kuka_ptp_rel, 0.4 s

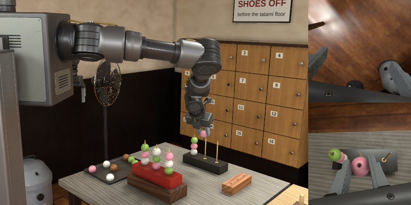R joints 73 73 -109 88 -23 -25 -61, 541 -619 179, 55 -23 -80, -38 -92 0, 30. L joints 51 -16 -14 59 4 -113 18, 650 44 277, 0 0 -100, 0 100 0, 110. Torso joints 932. Camera -961 -617 658, 96 14 -23, 15 -99 1

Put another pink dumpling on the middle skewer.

R: PTP_REL {A1 -0.65, A2 -3.90, A3 0.72, A4 -7.75, A5 0.07, A6 4.05, A7 -0.71}
R: GRIP(20.6)
L: PTP_REL {A1 -0.04, A2 0.00, A3 -0.04, A4 0.11, A5 0.00, A6 -0.07, A7 0.02}
